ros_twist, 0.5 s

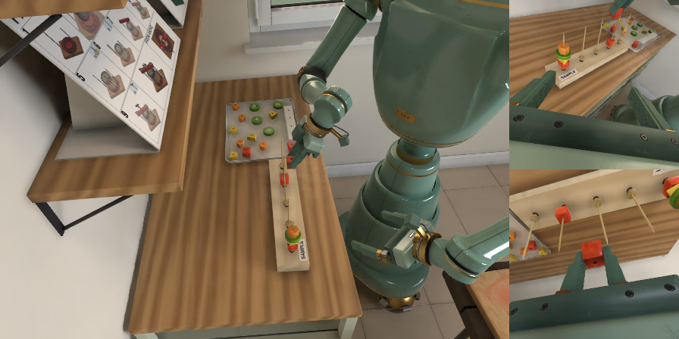R 461 -135 976, 37 -29 -88, 62 79 0, 27. L 486 162 972, 5 -89 -45, -100 -5 0, 110. Camera 986 400 1719, -41 -56 -72, -77 64 -6

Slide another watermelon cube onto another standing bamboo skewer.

right_twist: {linear: {x: 0.024, y: 0.032, z: -0.003}, angular: {x: 0.00, y: 0.00, z: 0.00}}
right_gripper: {position: 0.025}
left_twist: {linear: {x: 0.000, y: 0.000, z: 0.000}, angular: {x: 0.00, y: 0.00, z: 0.00}}
left_gripper: {position: 0.110}
